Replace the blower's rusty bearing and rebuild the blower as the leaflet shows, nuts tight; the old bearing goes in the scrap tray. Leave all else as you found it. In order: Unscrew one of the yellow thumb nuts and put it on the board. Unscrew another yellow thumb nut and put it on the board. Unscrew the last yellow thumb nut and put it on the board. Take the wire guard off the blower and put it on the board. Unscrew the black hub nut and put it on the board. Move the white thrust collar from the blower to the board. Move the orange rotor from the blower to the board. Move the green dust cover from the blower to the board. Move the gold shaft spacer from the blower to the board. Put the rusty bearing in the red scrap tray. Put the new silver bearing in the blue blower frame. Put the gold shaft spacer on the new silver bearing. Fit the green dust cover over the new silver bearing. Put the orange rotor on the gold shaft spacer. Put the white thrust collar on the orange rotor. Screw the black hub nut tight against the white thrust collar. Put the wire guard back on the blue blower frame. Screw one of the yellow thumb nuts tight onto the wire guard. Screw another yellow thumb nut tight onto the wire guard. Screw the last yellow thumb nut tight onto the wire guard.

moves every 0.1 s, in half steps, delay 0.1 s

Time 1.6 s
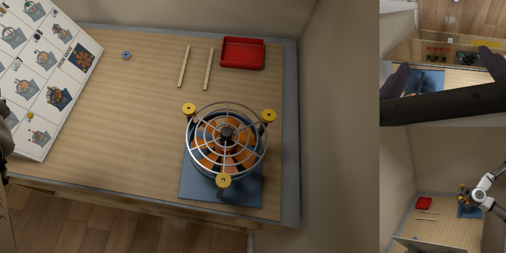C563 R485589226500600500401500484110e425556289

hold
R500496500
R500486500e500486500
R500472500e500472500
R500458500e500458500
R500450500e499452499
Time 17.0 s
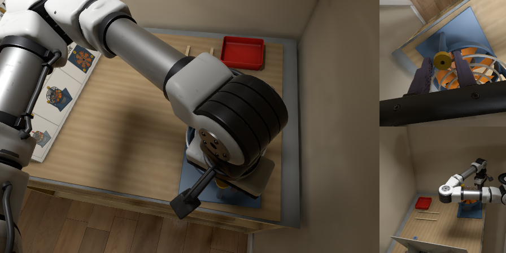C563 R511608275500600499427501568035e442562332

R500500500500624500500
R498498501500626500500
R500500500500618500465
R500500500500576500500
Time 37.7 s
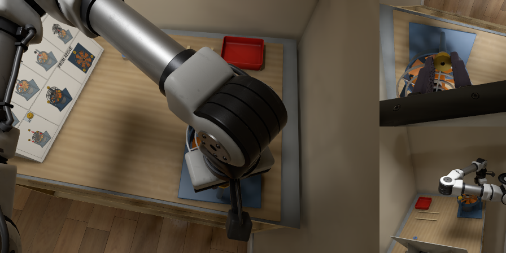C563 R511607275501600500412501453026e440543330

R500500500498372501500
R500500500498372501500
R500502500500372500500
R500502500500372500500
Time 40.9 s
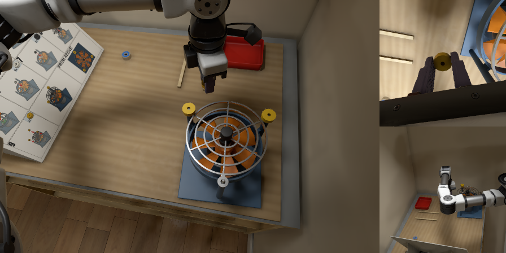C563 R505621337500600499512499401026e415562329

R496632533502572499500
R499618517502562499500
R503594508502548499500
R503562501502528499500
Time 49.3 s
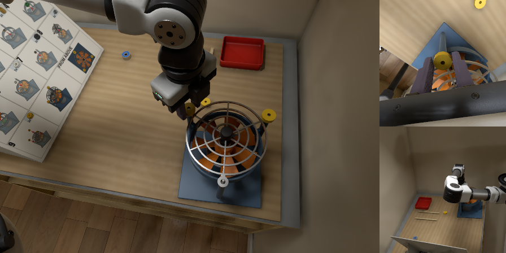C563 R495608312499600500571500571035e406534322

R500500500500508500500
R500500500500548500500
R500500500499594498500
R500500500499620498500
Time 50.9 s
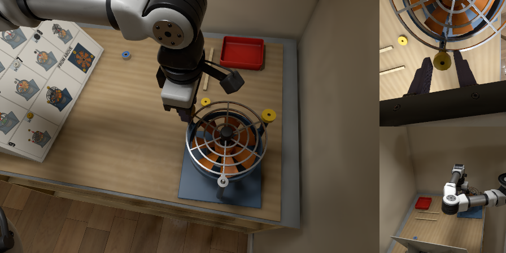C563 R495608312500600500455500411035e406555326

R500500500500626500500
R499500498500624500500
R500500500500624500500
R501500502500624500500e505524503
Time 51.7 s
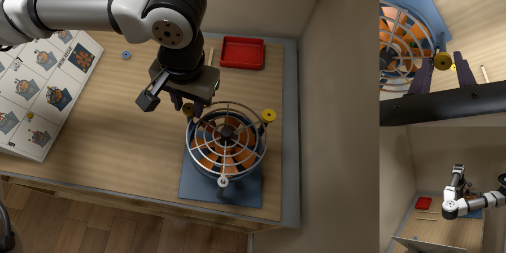C563 R495608312500600499420501560035e407562327

R499500498500616500465
R499500498500576500500
hold
hold
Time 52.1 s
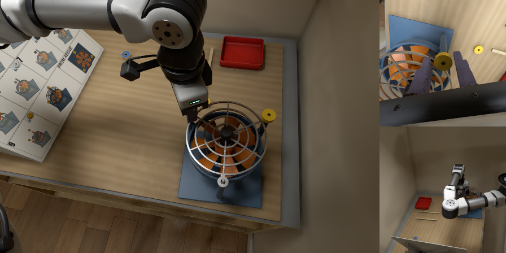C563 R495608312500600499474501596029e406560327

R500500500500500500500
hold
hold
hold
R500500500500452500500
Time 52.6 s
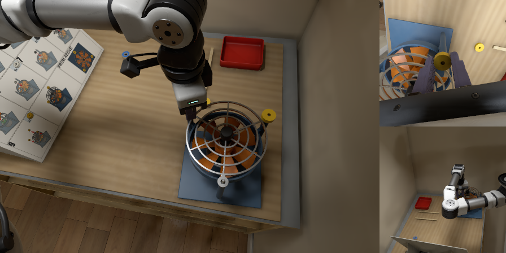C563 R495608312500600499474501597026e406560327

R500500500500402500500
R500500500500376500500
R500500500500376500500
R500500500500376500500
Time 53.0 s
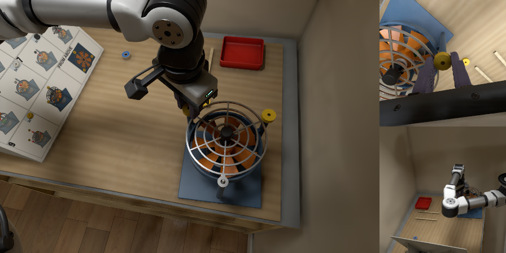C563 R495608312500600499415501553026e406556326

R500500500500376500500
R499500498500376500500
R499500498500374500500
R499500498500374500500
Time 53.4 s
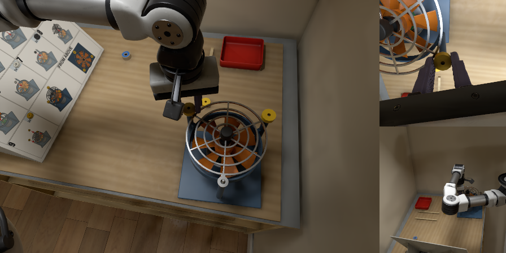C563 R495608312501600500405501469026e405551325

R500500500500376500500
R500500500498376501500
R500500500498376501500
R500500500498374501500
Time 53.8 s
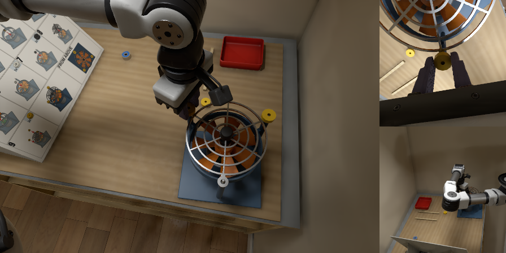C563 R495608312501600500462501407026e405545324

R499500498498374501500e498476494
R497500499498374501500
R497500499498376501500
R497502499498376501500
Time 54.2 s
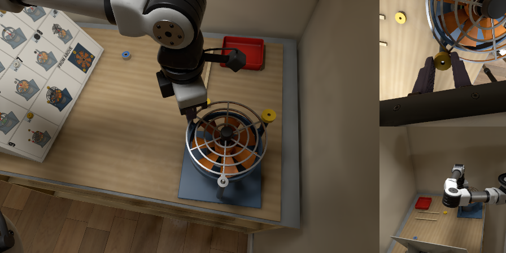C563 R495608312500600501547501412026e406539323

R499502498498376501500
R499502498498374501500e504474492
R499502498498374501500e498504501
R500502500498376501500e499506503
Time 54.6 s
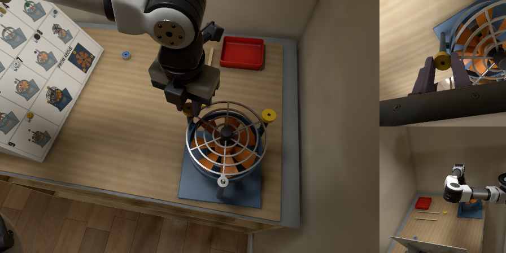C563 R495607312500600500600500491026e406534322

R500502500500376500500e498500501
R500502500500376500500e499506503
R500502500500382500514
R500502500500424500509
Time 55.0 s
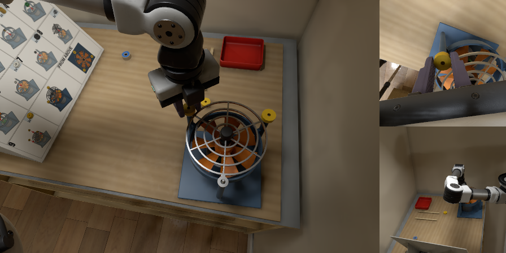C563 R495607312500600500580500561026e406534322

R500502500500468500500
hold
R500500500500508500500
R500498500500550500500e498522507
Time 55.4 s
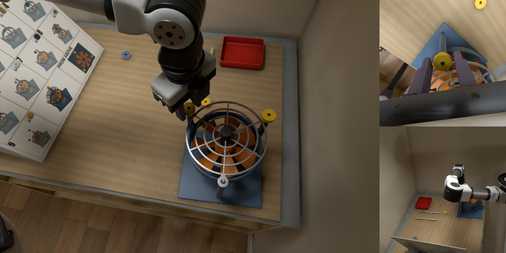C563 R495608312500600500571500570035e406533321

R500500500500594500500
R500500500500620500500
R500500500500624500500
R502500499500624500500
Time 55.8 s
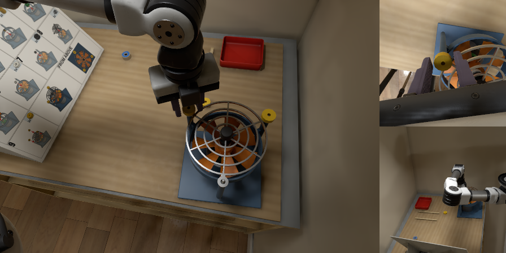C563 R495608312499600500600501493035e406540323

R500502500500624500500
R501500502500624500500e501536508
R500500500500626500500
R500500500500626500500
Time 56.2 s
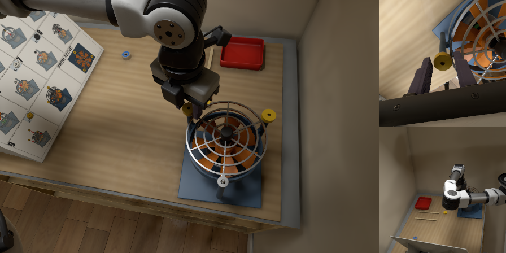C563 R495608312500600500567500426035e406547325

R500500500500624500500
R500500500500624500500
R500500500499624498500
R499500498500624500500
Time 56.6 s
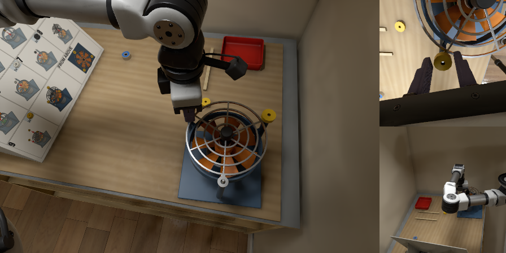C563 R495608312500600500486500401035e406551326

R500500500500624500500e506530504
R500500500500626500500
R500500500500626500500
R499500498500624500500
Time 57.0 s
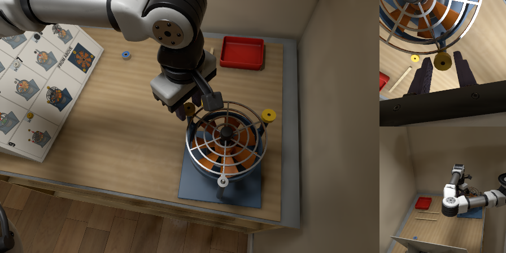C563 R495608312501600500415501447035e406557326

R499500498500624500500
R500502500500624500500
R501500502500624500500
R501500502500624500500
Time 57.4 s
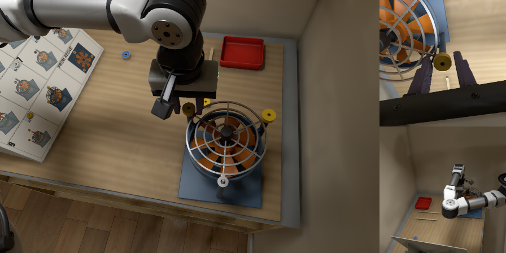C563 R495608312501600499409501540035e406560326

R500500500500626500500e505522503
R500500500500626500500e500496500
R500500500500616500465e497480499
R500500500500576500500
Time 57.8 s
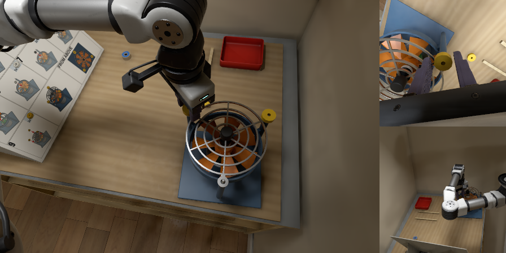C563 R495608312500600499461501592035e406560327

R500500500
R500500500500506500500
hold
hold
R500500500500450500500
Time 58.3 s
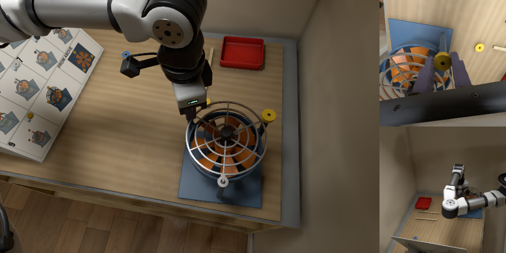C563 R495608312500600499474501597026e406559327

R502500499500402500500
R502500499500376500500
R500500500500376500500
R500500500500376500500
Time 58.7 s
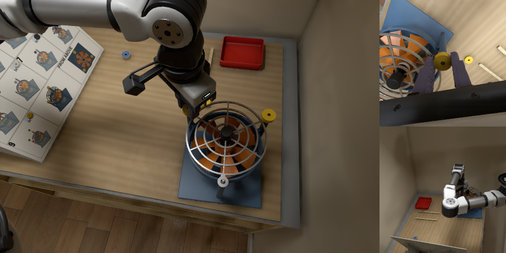C563 R495608312500600499421501561026e406555326

R500502500500376500500
R500502500500376500500
R500502500500374500500
R500502500500374500500
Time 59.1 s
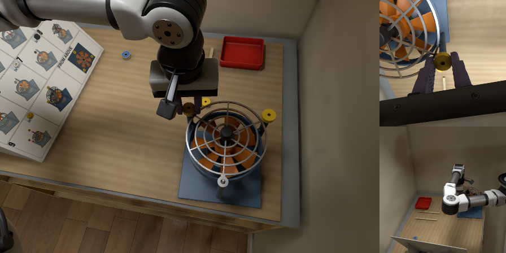C563 R495608312501600500402501480026e405550325

R500502500500376500500
R500502500500376500500
R500502500500376500500e501478496
R500502500500374500500
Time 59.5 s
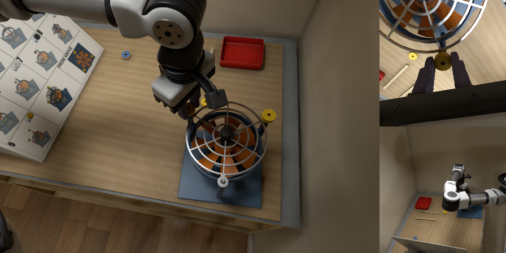C563 R495607312501600500453501412026e405545324

R500500500498374501500
R498502501498376501500
R498502501500376500500
R499502498500374500500
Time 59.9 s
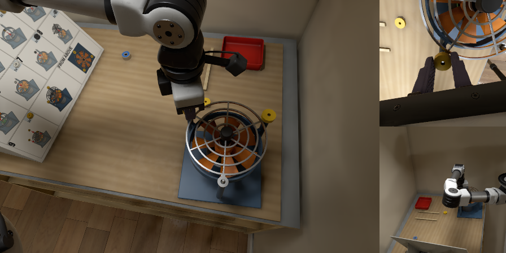C563 R495607312500600501537500407026e406538323

R499502498498374501500
R499502498498376501500e501486496
R499502498500376500500e499510503
R499502498500376500500
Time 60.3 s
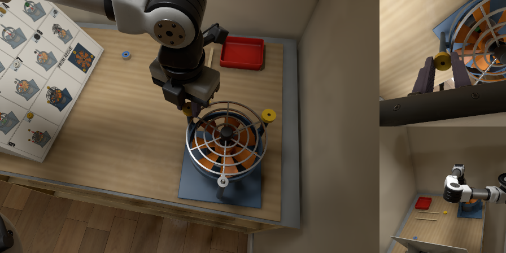C563 R495607312500600500595500469026e406535322

R499502498500376500500e498500501
R499502498500374500500e501506502
R499502498500382500515
R499502498500424500509
